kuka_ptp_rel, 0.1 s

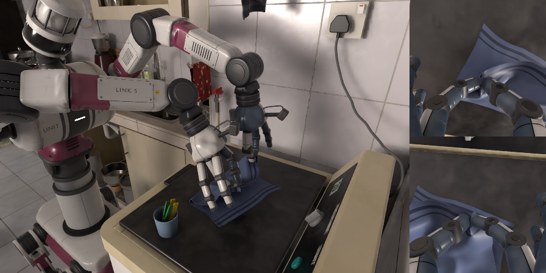R joints 130 -1 64 68 -86 -58 151, 736 73 84, 56 10 -82, 18 -98 0, 0, tips 0 -19 144, 23 78 145, 0 -2 144, -23 77 145. L joints 148 -7 -4 65 7 -61 100, 719 208 86, 15 3 -99, 17 -98 0, 0, tips 0 14 146, 23 -77 146, 0 -3 147, -23 -77 146. Torso joints 144. Camera 988 -352 459, -55 70 -46, 80 60 -3

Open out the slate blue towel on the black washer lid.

R: PTP_REL {A1 -1.83, A2 -0.73, A3 -0.18, A4 -2.09, A5 0.80, A6 0.08, A7 -1.49}
L: PTP_REL {A1 -2.41, A2 -0.21, A3 -0.61, A4 -1.92, A5 0.60, A6 -0.79, A7 -0.14}
SET_torso({t1 10.0})
